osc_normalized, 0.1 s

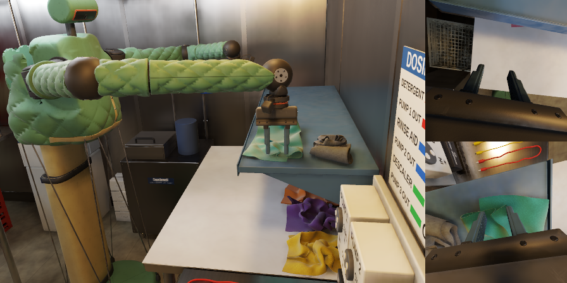R 994 -413 1273, 1 -13 -99, -100 -7 0, 40. L 725 417 1275, 24 0 -97, 0 -100 0, 46. Base. Camera 1104 -1336 1646, -29 89 -34, 96 28 -8

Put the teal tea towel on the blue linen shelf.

[-0.001, 0.002, -0.009, 0.000, 0.000, 0.000, 0.28, 0.000, 0.000, 0.000, 0.000, 0.000, 0.000, -0.03, 0.000, 0.000, 0.000]
